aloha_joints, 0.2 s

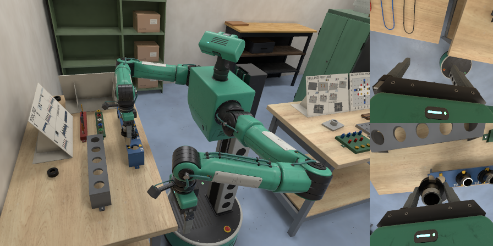R joints 94 21 -85 105 -85 95 -98, 510 -4 237, 0 1 -100, 5 -100 -1, 63. L joints 8 100 4 108 103 -98 19, 437 548 306, 0 0 -100, 0 -100 0, 110. Torso joints 626. Base. Camera 640 979 960, -33 -76 -56, -94 34 9
[0.145, 1.743, 0.068, 1.883, 1.801, -1.717, 0.324, 1.00, 1.634, 0.360, -1.481, 1.831, -1.488, 1.656, -1.711, 0.57, 0.626, 0.000, 0.000, 0.000]

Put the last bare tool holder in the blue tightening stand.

[0.158, 1.726, 0.049, 1.889, 1.783, -1.716, 0.326, 1.00, 1.610, 0.455, -1.479, 1.977, -1.495, 1.658, -1.809, 0.48, 0.633, 0.000, 0.000, 0.000]
